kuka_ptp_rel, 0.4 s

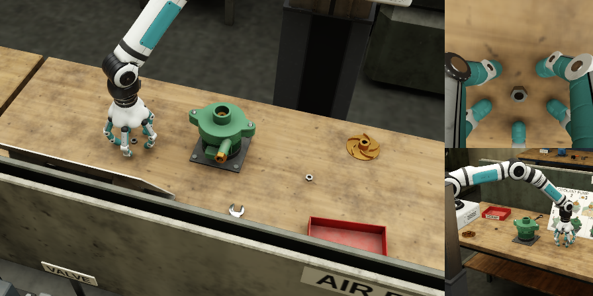R joints 40 77 57 0 46 -84, 573 -434 15, 0 0 -100, 72 69 0, 72, tips 0 -42 147, 41 -14 146, 25 34 146, -28 38 146, -39 -13 146. Torso joints 830. Base. Camera 1416 53 1090, -62 -17 -76, -27 96 1

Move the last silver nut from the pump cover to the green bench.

GRIP(65.1)
SET_index({index_x -3.3, index_y 0.6, index_z -0.2})
SET_middle({middle_x -0.2, middle_y -1.2, middle_z 0.6})
SET_ring({ring_x 4.0, ring_y -6.0, ring_z 0.6})
SET_little({little_x 0.6, little_y 1.1, little_z 0.2})
